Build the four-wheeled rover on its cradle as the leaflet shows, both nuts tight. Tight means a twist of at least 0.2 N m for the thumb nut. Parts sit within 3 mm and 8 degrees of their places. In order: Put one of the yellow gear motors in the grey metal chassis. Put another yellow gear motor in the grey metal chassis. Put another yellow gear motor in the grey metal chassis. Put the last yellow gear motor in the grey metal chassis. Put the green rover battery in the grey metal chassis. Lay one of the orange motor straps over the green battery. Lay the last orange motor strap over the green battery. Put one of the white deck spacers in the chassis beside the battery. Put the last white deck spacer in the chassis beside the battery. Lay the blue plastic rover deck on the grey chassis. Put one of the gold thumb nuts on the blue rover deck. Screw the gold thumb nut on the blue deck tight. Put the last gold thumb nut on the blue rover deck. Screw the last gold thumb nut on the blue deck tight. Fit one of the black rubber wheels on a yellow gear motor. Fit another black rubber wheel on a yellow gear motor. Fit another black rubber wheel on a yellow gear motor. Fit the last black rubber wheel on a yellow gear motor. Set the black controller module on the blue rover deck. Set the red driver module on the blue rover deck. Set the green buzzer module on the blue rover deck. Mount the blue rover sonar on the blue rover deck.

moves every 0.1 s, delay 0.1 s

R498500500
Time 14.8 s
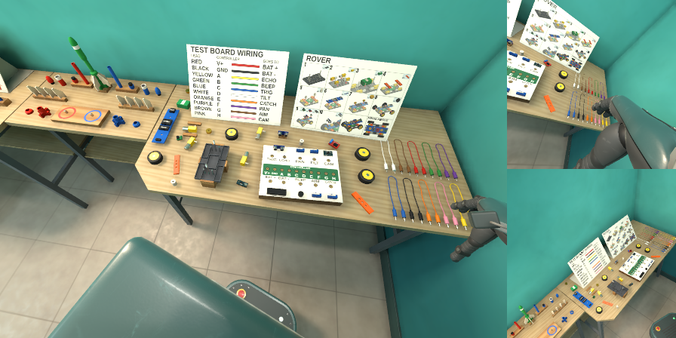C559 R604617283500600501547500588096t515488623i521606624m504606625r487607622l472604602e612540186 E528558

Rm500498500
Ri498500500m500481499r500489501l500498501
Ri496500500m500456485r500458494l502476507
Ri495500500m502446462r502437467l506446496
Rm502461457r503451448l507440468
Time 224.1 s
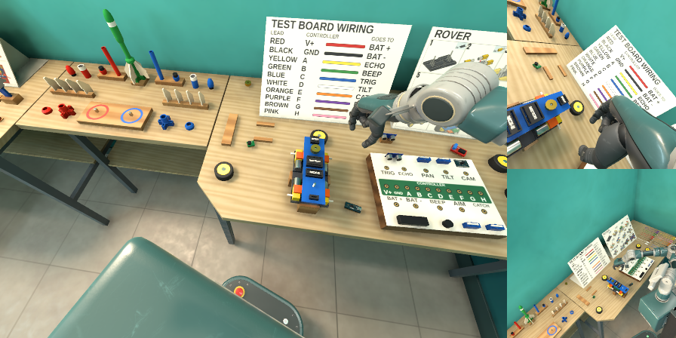C559 R565607339504600500476501597026t515518624i515576625m506544574r490540566l479539559e612553247 E528558

R557501509501534504500e505499487
R556500510503531505500e504502489
R552500510503526505500
R539499508503518504500
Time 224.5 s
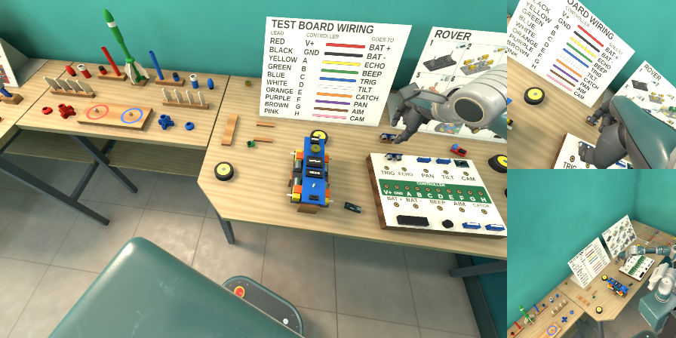C559 R589607343497600501524499597026t515518624i515576625m506544574r490540566l479539559e614553241 E528558

R523499506502510503500
R509499503501504501500
hold
hold
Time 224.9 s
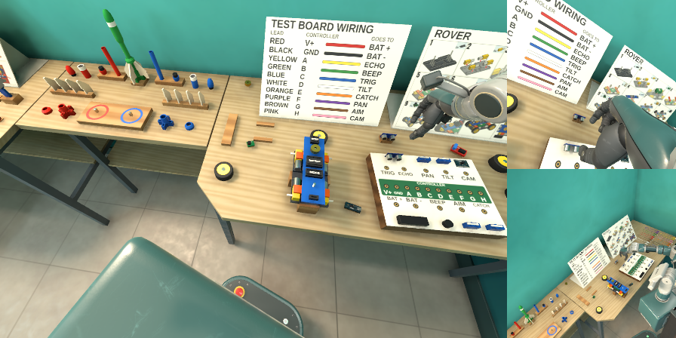C559 R598607346493600504537499593026t515518624i515576625m506544574r490540566l479539559e614554240 E528558

hold
B500503501
B500512505
B499525510
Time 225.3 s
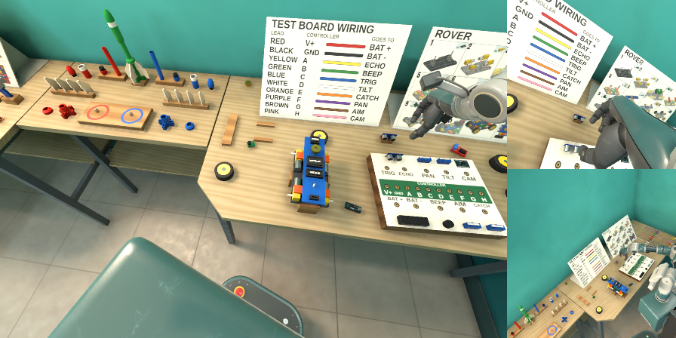C559 R598607346493600504537498593026t515518624i515576625m506544574r490540566l479539559e614554240 E528558

B499539516
R495499501 B499550521
B498558524
B498562526
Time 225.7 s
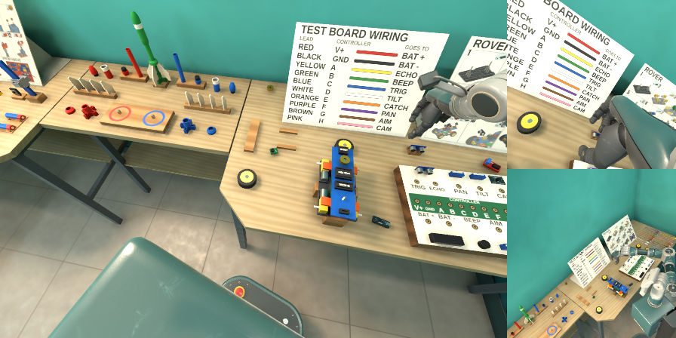C559 R597607346494600504536498593026t515518624i515576625m506544574r490540566l479539559e617554238 E528558

B498564526
B498563526
B497559524
B498551521
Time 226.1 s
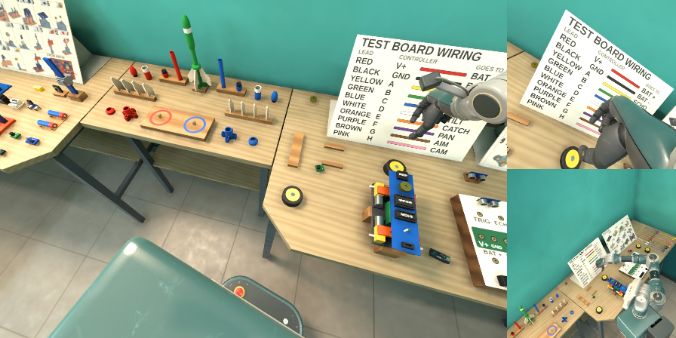C559 R598607346494600504537499593026t515518624i515576625m506544574r490540566l479539559e618554237 E528558

B499542517
B499530513
B499517508
B500507504
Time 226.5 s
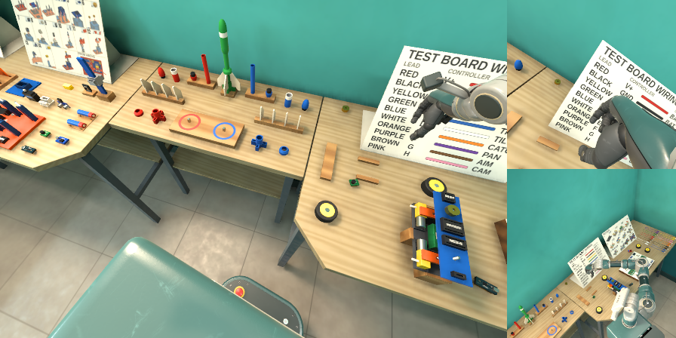C559 R599607345494600504537499593026t515518624i515576625m506544574r490540566l479539559e616554238 E528558

B502510504
B504521508
B506536514
R493499503500500499500 B508548520
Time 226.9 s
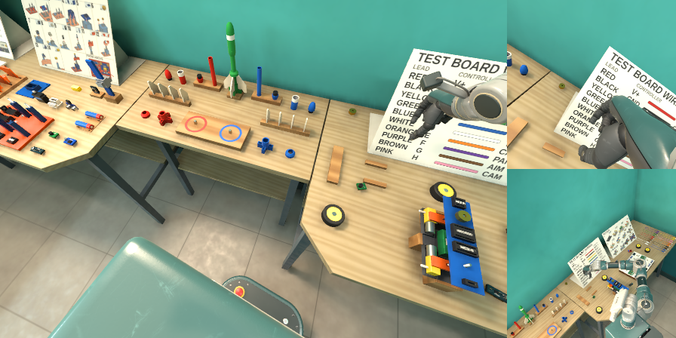C558 R598607346493600504537498593026t515518624i515576625m506544574r490540566l479539559e614555240 E528558

B509557523
B509561525
R500499498 B509563526
B509562526
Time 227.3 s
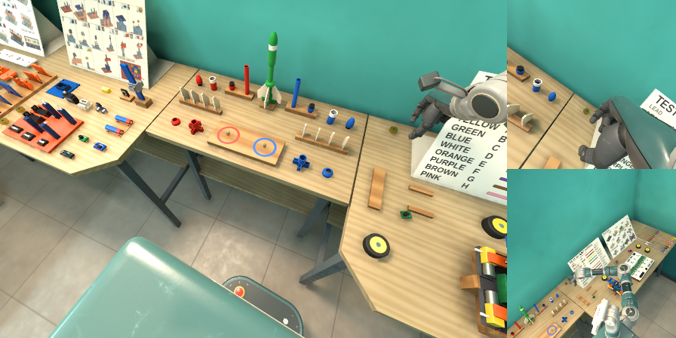C559 R598607346494600504537498593026t515518624i515576625m506544574r490540566l479539559e617554237 E528558

B509559524
B508552521
B506543518
B505531513
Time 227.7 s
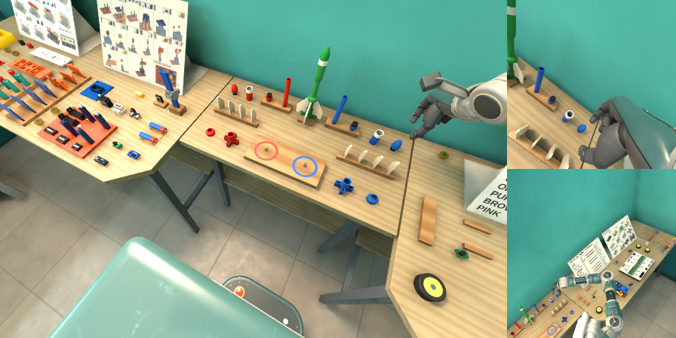C559 R598607345494600504537498593026t515518624i515576625m506544574r490540566l479539559e617554237 E528558

B503518508
hold
hold
hold
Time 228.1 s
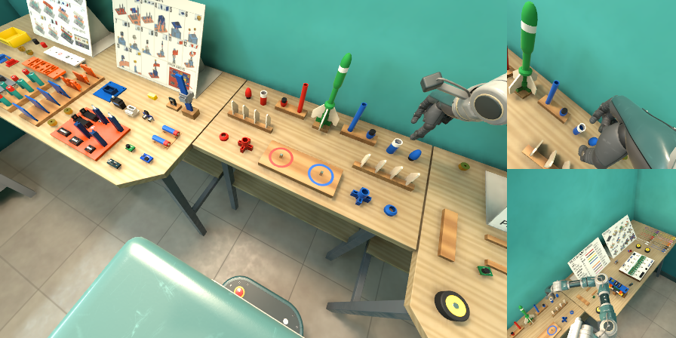C559 R599607345494600504537498593026t515518624i515576625m506544574r490540566l479539559e615554239 E528558

hold
hold
hold
hold
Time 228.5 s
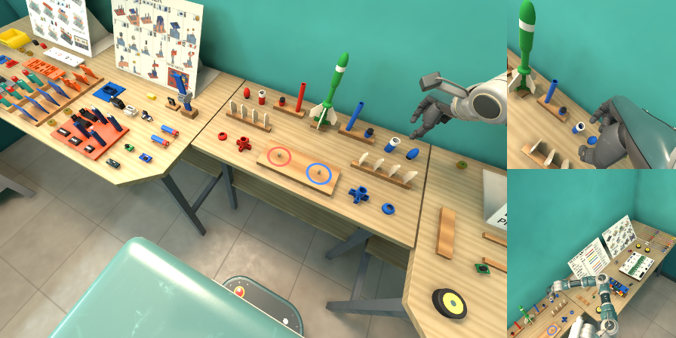C559 R598607346494600504537498593026t515518624i515576625m506544574r490540566l479539559e614555240 E528558

hold
hold
E491498
E469492
E439484
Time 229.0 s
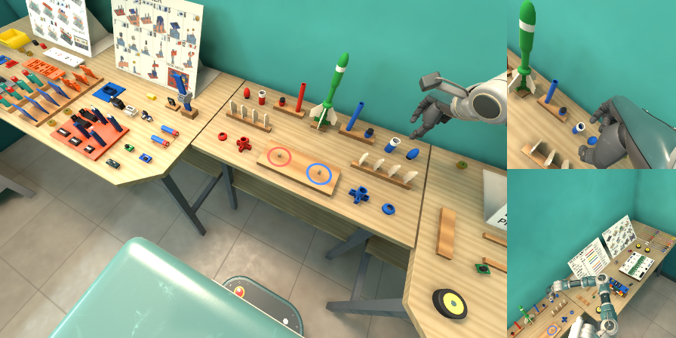C559 R597607346494600504536498593026t515518624i515576625m506544574r490540566l479539559e614555241 E528558

E407475
E379468
E357462
E345459
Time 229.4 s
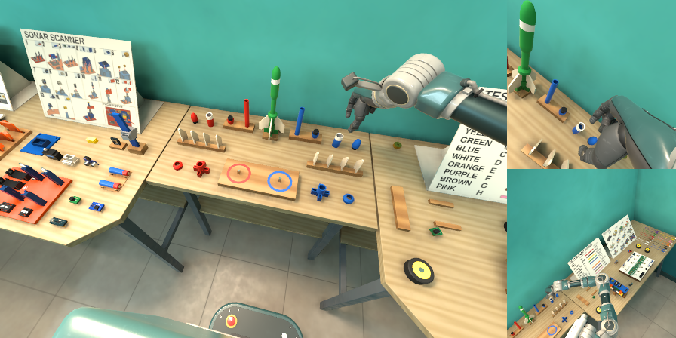C554 R554609372493600502504498600026t515518624i515576625m506544574r490540566l479539559e605556278 E509553

E342458
E349460
E365464
E390471
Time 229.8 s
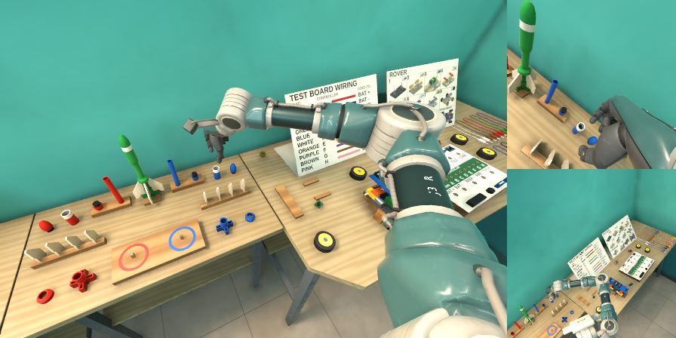C544 R455612375493600497441498581026t515518624i515576625m506544574r490540566l479539559e553560332 E471543

E422479
hold
hold
hold
